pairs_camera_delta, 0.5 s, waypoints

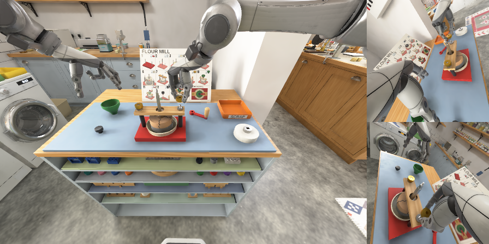R -12 -89 437, -1 78 63, -73 -43 53, 12, tips 15 32 134, 17 71 136, 7 48 69, -11 46 61. L -299 -115 441, 0 77 64, -77 41 -49, 104, tips 9 10 133, 25 -112 135, 7 -113 135, -11 -43 71. Camera 383, 0 -77 -63

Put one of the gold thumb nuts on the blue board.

R: position x=+0 y=+0 z=+0 rotation rx=+0.0 ry=-0.1 rz=+0.1 grip=-12 thumb thumb_x=+1 thumb_y=+10 thumb_z=-2 index index_x=+1 index_y=-9 index_z=-2 middle middle_x=+0 middle_y=+0 middle_z=-1 ring ring_x=+0 ring_y=+0 ring_z=+0 | L: position x=+0 y=+0 z=+0 grip=-25 thumb thumb_x=+0 thumb_y=+0 thumb_z=+0 index index_x=-7 index_y=+0 index_z=-1 middle middle_x=-1 middle_y=+58 middle_z=-32 ring ring_x=-1 ring_y=+0 ring_z=+0
